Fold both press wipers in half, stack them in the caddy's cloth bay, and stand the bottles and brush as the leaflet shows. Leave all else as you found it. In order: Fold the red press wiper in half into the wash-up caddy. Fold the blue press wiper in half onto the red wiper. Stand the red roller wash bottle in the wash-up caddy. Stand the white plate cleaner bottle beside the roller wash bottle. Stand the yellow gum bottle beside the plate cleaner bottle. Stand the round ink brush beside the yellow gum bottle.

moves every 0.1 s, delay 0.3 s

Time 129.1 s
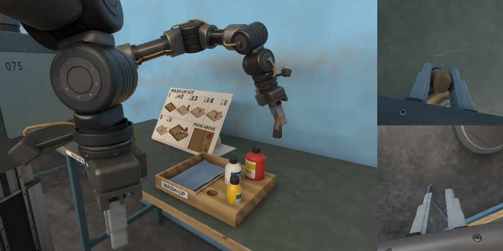C516 R475560314500600500448500586017e451470261 L574552432543590506512500401025e505478472

L461500474500503501500e496482492
L461501473500503501500e497484489
L461501473500503501500e498486486
L462502473500503500500e497483483
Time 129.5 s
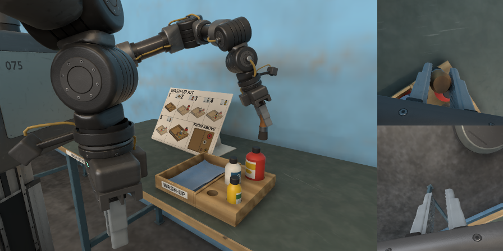C516 R475560314500600500448500586017e451470261 L561551424543590504507501400025e503475473

L462501473500503500500e496482480
L463500474500504501500e497485479
L463500473500504501500e499489478
L464502472500503501500e501491473
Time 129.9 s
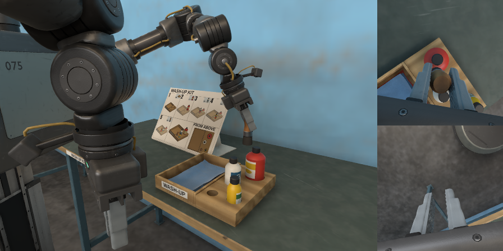C516 R475560314500600500448500586017e451470261 L544551412544590502503500400025e502466466

L465506471e499489466
L467513471e497489460
L469519474e499495459
L476526480e505507465
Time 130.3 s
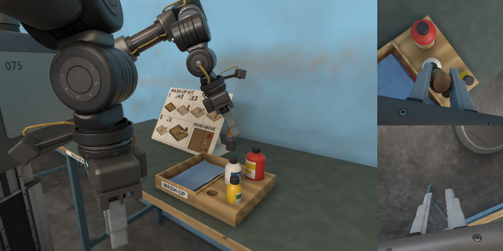C516 R475560314500600500448500586017e451470261 L531551403543590500499500400025e501463458

L484530487
L493532493
L498531497
L499530499
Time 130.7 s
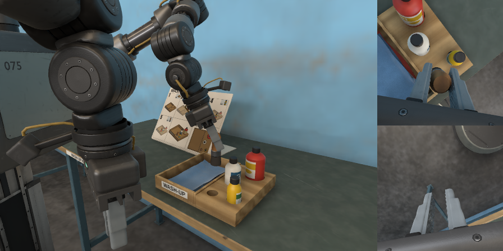C516 R475560313500600500448500586017e451470261 L520559393543590500499501400025e501462443

L499527500
L499521500
L499514499
L499509500
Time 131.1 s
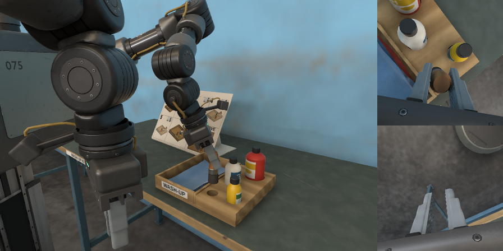C516 R475560314500600500448500586017e451470261 L519572392542591500499501400025e505471437

L499507500
hold
L500501500
hold
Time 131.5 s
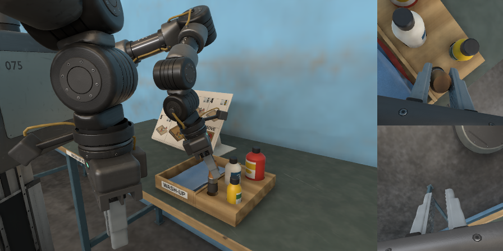C516 R475560314500600500448500586017e451470261 L519578392543590500499500400025e508477435

hold
L500501500
L500503499
L500504499
L499504500
L499504500
